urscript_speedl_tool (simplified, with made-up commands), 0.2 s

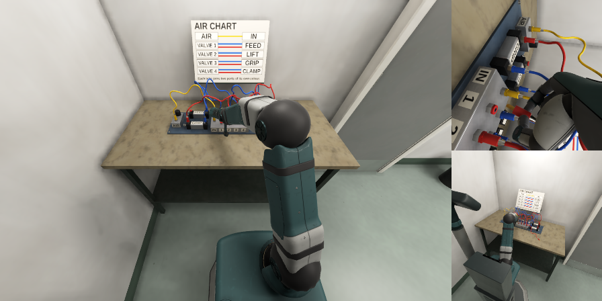R -25 508 712, 32 62 72, -89 -5 45, 1, tips 19 35 106, 19 56 108, 6 46 63. Base. Head 0 49. Camera 1473, 0 75 66, 100 0 0

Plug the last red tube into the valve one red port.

speedl(in_tool([-0.020, 0.020, 0.096, 0.01, -0.20, -0.15]), a=5)
rq_move(255)
set_thumb([0.000, 0.000, 0.000])
set_index([0.000, 0.000, 0.000])
set_middle([0.000, 0.000, 0.000])
set_base([0.000, 0.000, 0.00])
set_head([0.00, 0.00])
